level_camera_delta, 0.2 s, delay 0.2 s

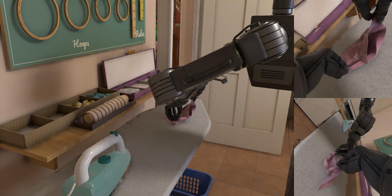R 225 379 1185, -37 92 15, -62 -13 -77, 0, tips 11 37 104, 22 40 105, 2 40 106, -10 38 102, -23 40 92. L 132 452 1109, 8 99 7, 62 0 -78, 0, tips 12 -31 104, 17 -41 105, 4 -41 105, -11 -38 103, -23 -40 91. Base. Camera 1366, 0 30 95, 100 0 0

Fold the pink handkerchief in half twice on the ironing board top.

R500500500t504518492i495491496m502492496r500501500l500501500 L497501507496501499501t501488495i499509496m500502498r501500499l500500500 B500500500
